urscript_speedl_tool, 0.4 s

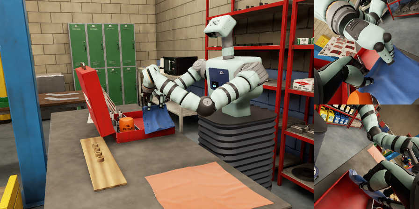R 16 304 1279, 1 100 -2, 37 -3 -93, 0, tips 11 29 106, 17 41 105, 2 42 106. L -55 304 1248, 1 100 -2, 37 -2 -93, 0, tips 12 -30 105, 17 -43 106, 3 -41 105. Base. Camera 448, -1 22 97, 100 3 0

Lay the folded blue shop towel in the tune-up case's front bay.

speedl(in_tool([-0.008, -0.048, 0.049, -0.12, 0.00, -0.01]), a=5) # right
rq_move(255) # right
set_thumb([0.000, 0.000, 0.000]) # right
set_index([0.000, 0.000, 0.000]) # right
set_middle([0.000, 0.000, 0.000]) # right
speedl(in_tool([-0.008, -0.048, 0.052, -0.12, 0.00, 0.00]), a=5) # left
rq_move(255) # left
set_thumb([0.000, 0.000, 0.000]) # left
set_index([0.000, 0.000, 0.000]) # left
set_middle([0.000, 0.000, 0.000]) # left
set_base([0.000, 0.000, 0.000])
